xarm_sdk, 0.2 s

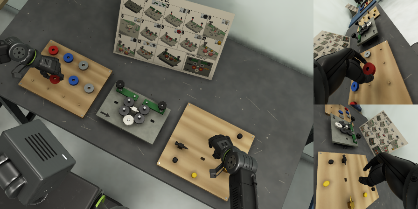R 449 -362 148, 0 0 -100, 71 70 -1, 11, tips 13 23 104, 13 56 106, 5 36 63, -8 34 55, -18 33 50. L 440 273 79, 1 -3 -100, -38 92 -3, 21, tips 13 -17 104, 14 -62 105, 5 -38 53, -9 -36 47, -18 -35 43. Base. Camera 34 -251 1396, 35 10 -93, 46 -89 8
right.set_servo_cartesian([449.0, -361.9, 147.6, -179.7, -0.1, 134.8])
right.set_gripper_position(114)
right.move_thumb(12.5, 23.0, 104.4)
right.move_index(12.9, 56.3, 105.8)
right.move_middle(5.5, 36.4, 62.6)
right.move_ring(-8.4, 33.9, 55.3)
right.move_little(-18.0, 32.7, 49.9)
left.set_servo_cartesian([440.3, 272.9, 78.9, -178.3, 0.1, -157.5])
left.set_gripper_position(216)
left.move_thumb(12.6, -16.8, 104.2)
left.move_index(13.7, -61.9, 105.0)
left.move_middle(5.4, -37.9, 52.9)
left.move_ring(-8.7, -35.6, 47.3)
left.move_little(-18.3, -35.3, 42.7)
base.move(0.0, 0.0, 0.0)

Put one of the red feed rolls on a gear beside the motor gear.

right.set_servo_cartesian([449.3, -362.4, 147.4, -179.7, -0.1, 134.8])
right.set_gripper_position(112)
right.move_thumb(12.5, 22.7, 104.4)
right.move_index(12.8, 56.1, 105.7)
right.move_middle(4.7, 37.0, 62.2)
right.move_ring(-8.5, 34.1, 55.3)
right.move_little(-17.8, 32.7, 50.0)
left.set_servo_cartesian([443.7, 216.4, 114.3, -178.3, 0.0, -160.5])
left.set_gripper_position(53)
left.move_thumb(13.8, -30.4, 101.3)
left.move_index(13.9, -49.7, 102.4)
left.move_middle(5.4, -37.9, 52.8)
left.move_ring(-8.9, -35.8, 47.2)
left.move_little(-18.0, -35.3, 42.5)
base.move(0.1, 0.0, 0.0)
